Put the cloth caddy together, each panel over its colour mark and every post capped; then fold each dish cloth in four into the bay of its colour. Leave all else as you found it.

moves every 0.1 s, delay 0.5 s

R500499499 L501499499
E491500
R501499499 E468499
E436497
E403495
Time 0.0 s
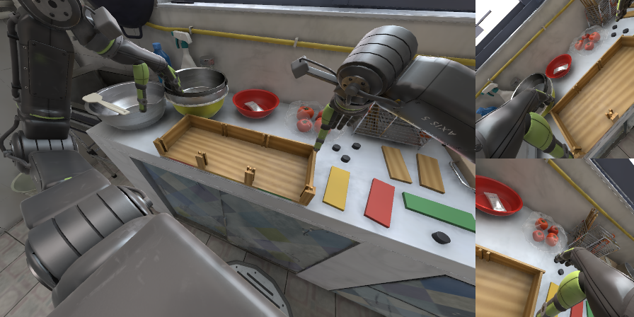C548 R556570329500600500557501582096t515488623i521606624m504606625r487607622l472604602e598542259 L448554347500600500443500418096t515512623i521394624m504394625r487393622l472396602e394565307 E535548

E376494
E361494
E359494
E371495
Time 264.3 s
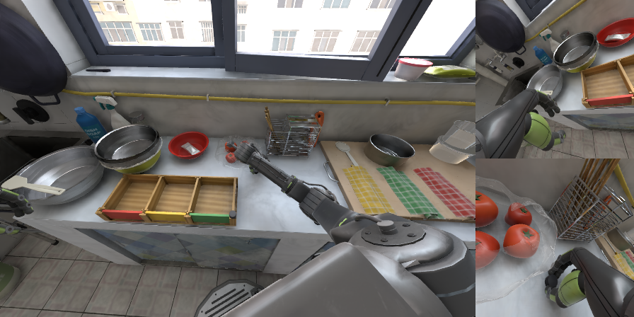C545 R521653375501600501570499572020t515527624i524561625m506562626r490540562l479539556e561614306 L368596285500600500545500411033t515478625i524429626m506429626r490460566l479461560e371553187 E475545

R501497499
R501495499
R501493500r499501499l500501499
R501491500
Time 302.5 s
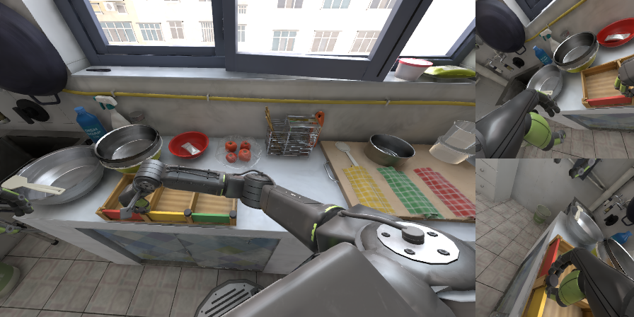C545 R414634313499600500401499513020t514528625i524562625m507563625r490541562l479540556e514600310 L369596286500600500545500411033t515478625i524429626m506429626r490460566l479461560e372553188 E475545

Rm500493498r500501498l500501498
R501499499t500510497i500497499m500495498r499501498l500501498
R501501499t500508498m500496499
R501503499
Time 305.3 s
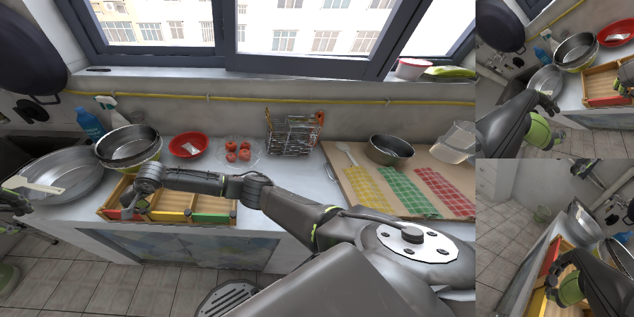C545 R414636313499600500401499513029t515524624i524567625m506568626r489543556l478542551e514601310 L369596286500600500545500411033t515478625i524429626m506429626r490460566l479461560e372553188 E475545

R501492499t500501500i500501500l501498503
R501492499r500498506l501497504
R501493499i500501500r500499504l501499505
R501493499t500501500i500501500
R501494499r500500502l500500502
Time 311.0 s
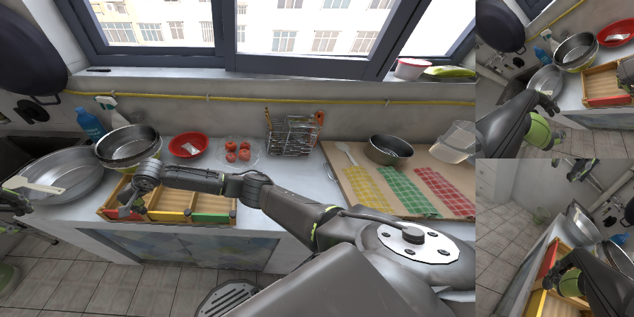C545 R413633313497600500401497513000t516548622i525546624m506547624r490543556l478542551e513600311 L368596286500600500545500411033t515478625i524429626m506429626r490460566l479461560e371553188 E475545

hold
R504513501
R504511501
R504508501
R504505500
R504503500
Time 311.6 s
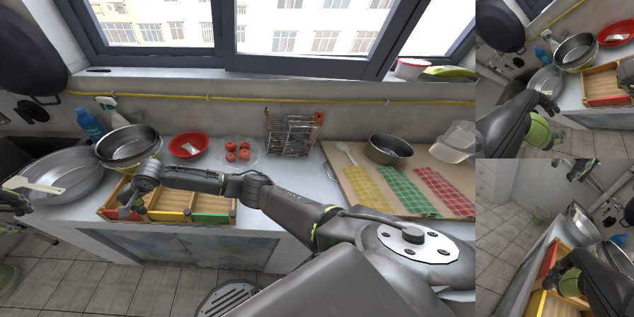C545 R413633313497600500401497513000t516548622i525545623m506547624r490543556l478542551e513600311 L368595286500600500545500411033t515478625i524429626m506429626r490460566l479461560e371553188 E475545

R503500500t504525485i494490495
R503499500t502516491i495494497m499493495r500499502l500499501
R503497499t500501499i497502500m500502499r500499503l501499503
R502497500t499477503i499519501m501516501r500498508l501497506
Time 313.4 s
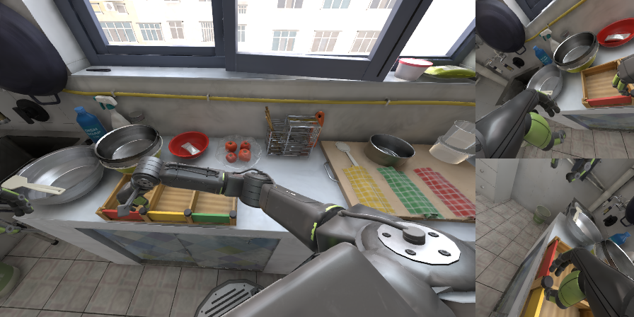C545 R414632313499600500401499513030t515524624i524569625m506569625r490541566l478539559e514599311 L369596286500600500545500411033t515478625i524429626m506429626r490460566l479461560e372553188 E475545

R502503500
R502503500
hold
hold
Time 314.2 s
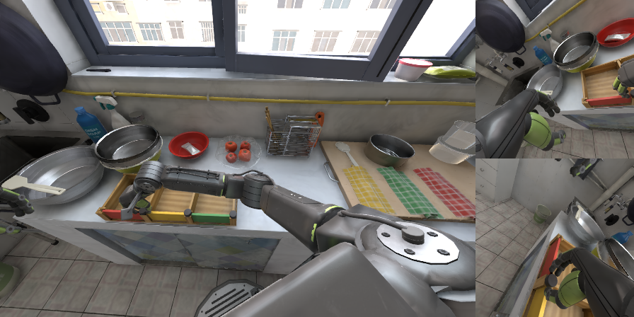C545 R414636313499600500401499513030t515524624i524569625m506569625r490541566l478539559e514600310 L369596286500600500545500411033t515478625i524429626m506429626r490460566l479461560e372553188 E475545

Rt500499500i500495500m500495500
Ri500495500m500495500
Rt500503499i499499500m500499499
Rt500505499r500500498l501501499
Rm500500499l501501498
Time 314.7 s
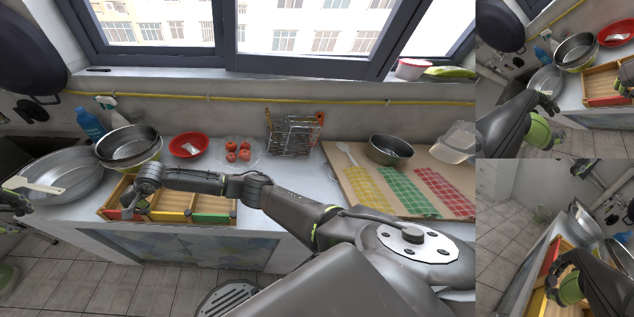C545 R414636313499600500401499513022t515527625i524564625m506564626r490541566l478539559e514600310 L369596286500600500545500411033t515478625i524429626m506429626r490460566l479461560e372553188 E475545

Rr500500497
Rl500500498
hold
hold
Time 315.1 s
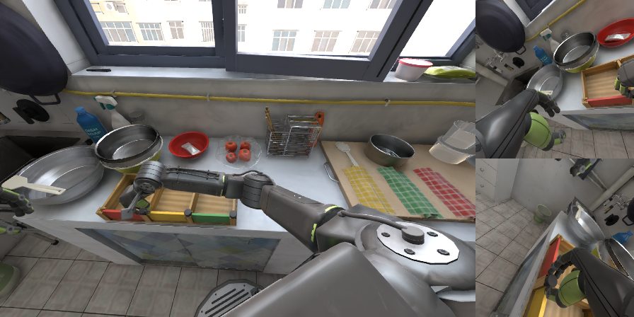C545 R414636313499600500401499513022t515527624i524563626m506563625r490541566l479539559e514600310 L369596286500600500545500411033t515478625i524429626m506429626r490460566l479461560e372553188 E475545

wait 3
R501497500
R501496500
R501496500
R501495499
R502495499
R502495500
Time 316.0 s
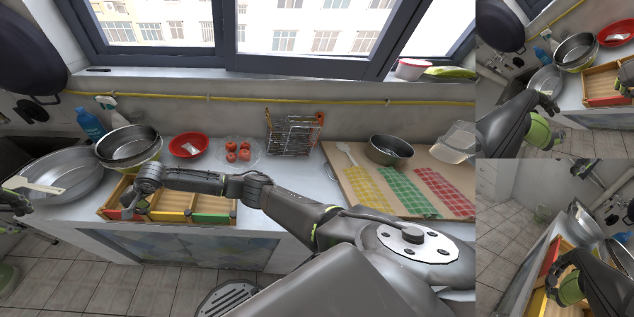C545 R414636313499600500401499513021t515528624i524564626m506564625r490541563l479540556e514600310 L369596286500600500545500411033t515478625i524429626m506429626r490460566l479461560e372553188 E475545

R501496500
hold
Ri500498499m500498500
hold
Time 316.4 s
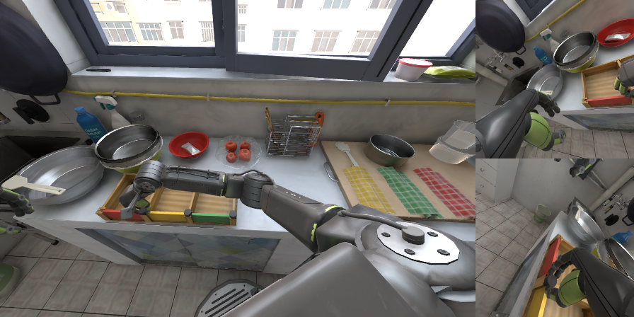C545 R414635313499600500401499513022t515527624i524564626m506564625r490541563l479540556e514600310 L369596286500600500545500411033t515478625i524429626m506429626r490460566l479461560e372553188 E475545

Rt500503500
Rt500505499m500498499
R502498499t500508498i500498499m500497498r500500499
R502497499t500506499i500498500m500498499l500500499
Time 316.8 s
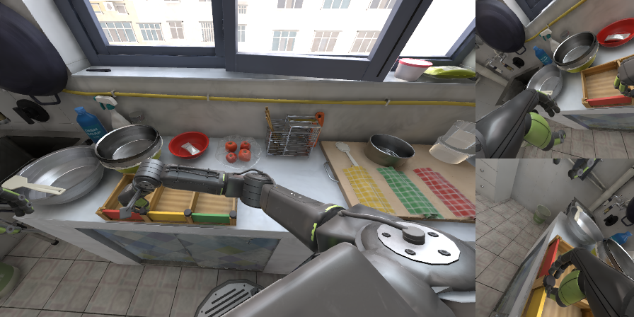C545 R414634313499600500401499513019t515529624i524562625m506562625r490541563l479540556e514600311 L369596286500600500545500411033t515478625i524429626m506429626r490460566l479461560e372553188 E475545

R502495500t500501500i500500501m500499500l500500499
R504493501500501500500t500495501i500503501m500502501r500500501l500500501
R510490504500504500500t500492501i500505500m500504501r500500501l500500501
R518488508500508500500i500506499m500507500r500500502l500500502
R527488513500512499500t500493500i500508500m500510500r500500502
R534489516500514499500t500497500i500505501m500505500r500500502l500500502
R540491517500515499500t500496500i500505501m500505500r500500502
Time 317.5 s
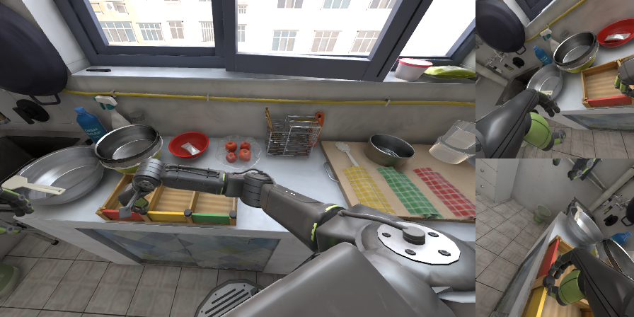C545 R415633313499600500401499513014t515532624i524562625m506561625r490540562l478540556e514599311 L369596285500600500545500411033t515478625i524429626m506429626r490460566l479461560e372553188 E475545

R543493516500516499500i500502500l501500501
R545496514500515499500
R546499513500515500500
R546501514499515500500
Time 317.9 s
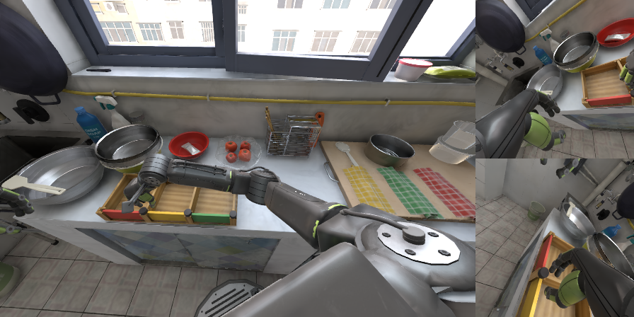C545 R425628318500600500404500529033t515523625i524571625m506571626r490540564l478539558e522600314 L369596286500600500545500411033t515478625i524429626m506429626r490460566l479461560e372553188 E475545

R547501515499514500500e537502502
R546500515500514499500
R546500514500514499500
R545500514500514500500
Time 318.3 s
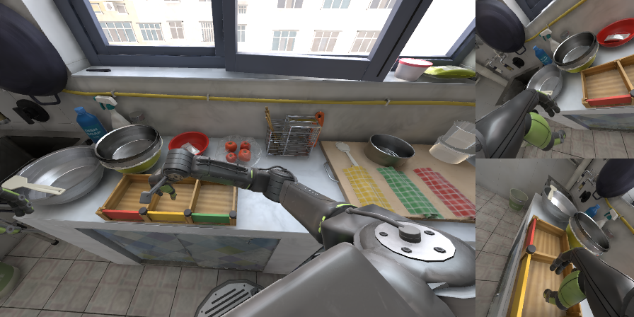C545 R441626324500600500412500548038t515521625i524572626m506573626r490540566l479539559e537604316 L369596285500600500545500411033t515478625i524429626m506429626r490460566l479461560e372553187 E475545

R545501515500515499500
R544502514500515499500
R544502513500514500500
R544503512500513500500
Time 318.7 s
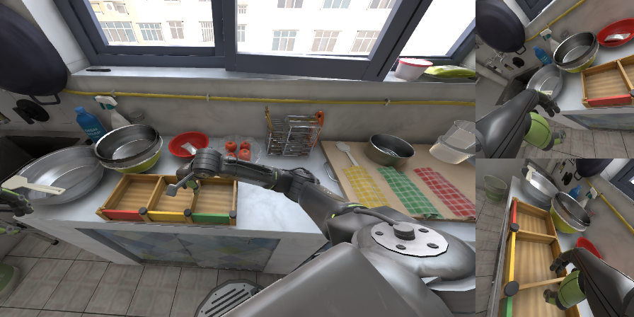C545 R463626331500600500426500568038t515521625i524573625m506574626r490540566l479539559e554605316 L368596285500600500545500411033t515478625i524429626m506429626r490460566l479461560e372553187 E475545

R545504511500513500500
R546506508500511499500e539489488
R547507505500509499500
R547507504500508500500
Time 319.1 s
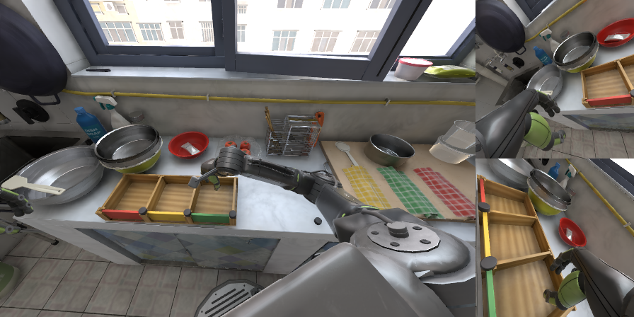C545 R479627337500600500441500581038t515521625i524573625m506574626r490540566l479539559e569604313 L368596285500600500545500411033t515478625i524429626m506429626r490460566l479461560e371553187 E475545

R546507503500508500500
R546508502500507500500
R546508501500507500500
R546508501500507500500
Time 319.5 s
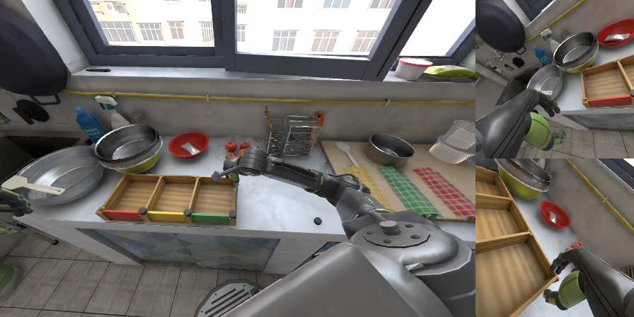C545 R499630342500600500456500590038t515521625i524573625m506574626r490540566l479539559e586600307 L368596285500600500545500411033t515478625i524429626m506429626r490460566l479461560e371553187 E475545

R546509500500507500500
R546509497500506500500
R545508494500505500500
R542507488500503500500
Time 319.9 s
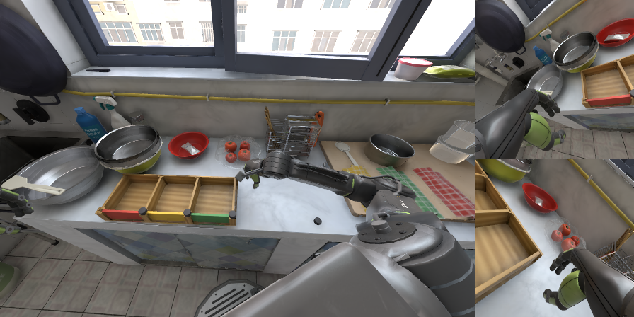C545 R521634343500600500468500595038t515521625i524573625m506574626r490540566l479539559e603590299 L368596286500600500545500411033t515478625i524429626m506429626r490460566l479461560e371553188 E475545

R540507483500502500500
R540507479e499437496
R540507478
R538506477
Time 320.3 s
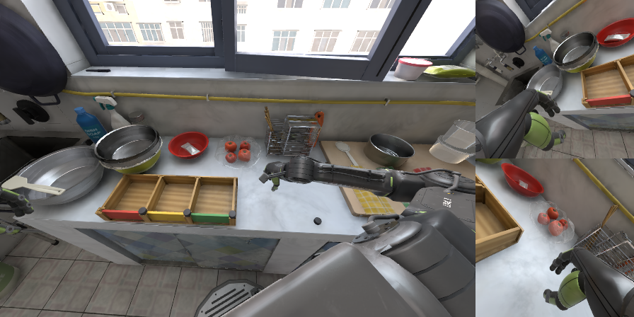C545 R538638343500600500475500597038t515521625i524573625m506574626r490540566l479539559e616569292 L368596286500600500545500411033t515478625i524429626m506429626r490460566l479461560e371553188 E475545

R535506476
R529506477
R522506478
R516505479
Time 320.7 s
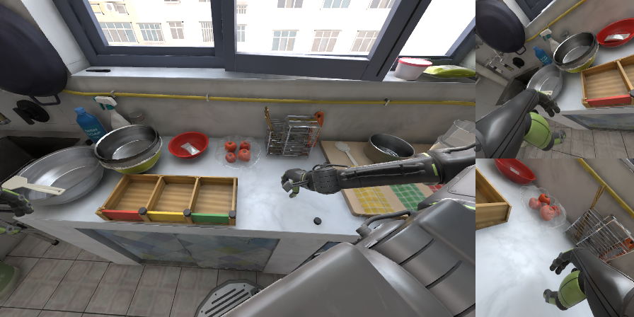C545 R555641336500600500478500598038t515521625i524573625m506574626r490540566l479539559e616542290 L368596286500600500545500411033t515478625i524429626m506429626r490460566l479461560e371553188 E475545

R511503479
R509503480
R509503480
R508503482501500500500
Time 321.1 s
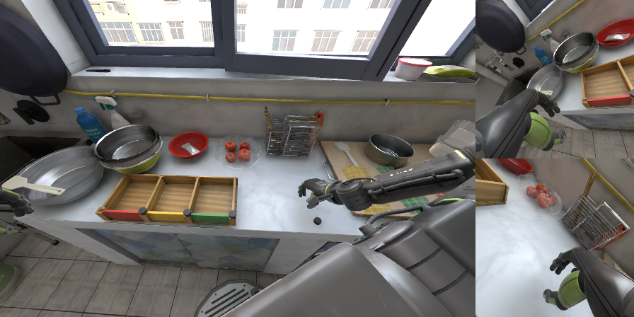C545 R569644326499600500478500598038t515521625i524573625m506574626r490540566l479539559e616534285 L368596286500600500545500411033t515478625i524429626m506429626r490460566l479461560e371553188 E475545

R507503485
R504502489
R502501493
R501500497
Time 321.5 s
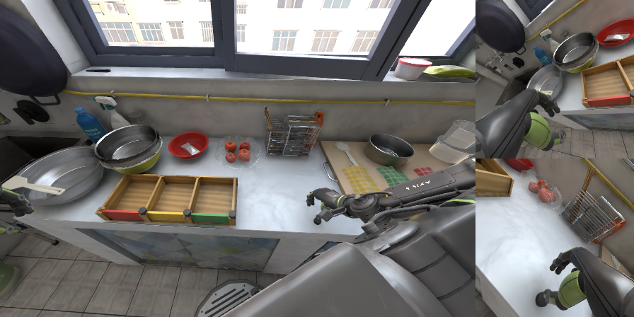C545 R574646317499600500478500598038t515521625i524573625m506574626r490540566l479539559e617532282 L368596286500600500545500411033t515478625i524429626m506429626r490460566l479461560e371553188 E475545

R501500499
hold
hold
hold
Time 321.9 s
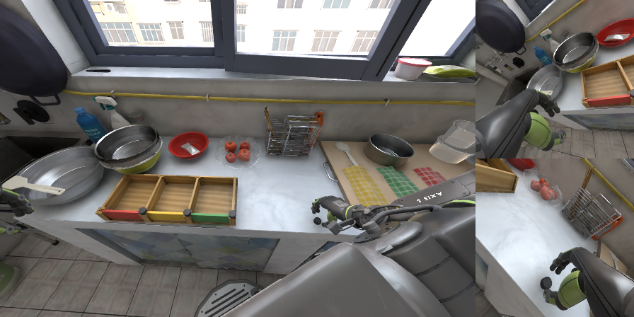C545 R576647312499600501478499598038t515521625i524573625m506574626r490540566l479539559e617532281 L368596286500600500545500411033t515478625i524429626m506429626r490460566l479461560e371553188 E475545

hold
R499500500
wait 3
R499501501
R499503502
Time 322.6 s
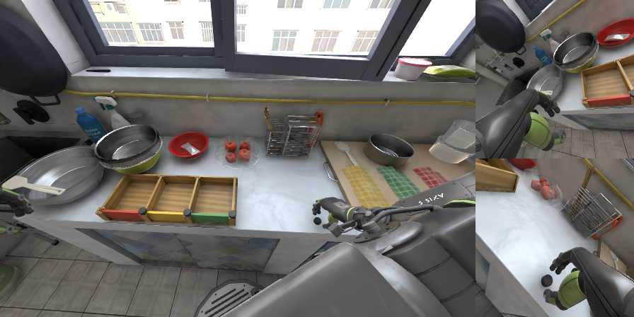C545 R577647311499600501478499598038t515521625i524573625m506574626r490540566l479539559e618532281 L368596286500600500545500411033t515478625i524429626m506429626r490460566l479461560e371553188 E475545

R499506503
R500508503
R500507502
R499506501m500499500
R500505500
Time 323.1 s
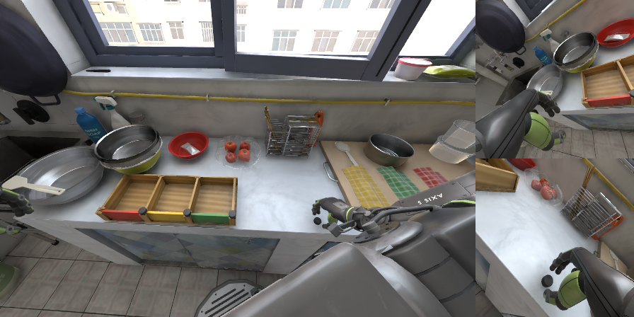C545 R576648312499600501478499598038t515521625i524573625m506574626r490540566l479539559e618534282 L368596286500600500545500411033t515478625i524429626m506429626r490460566l479461560e371553188 E475545

R500504500
R500502500
R500501500
hold
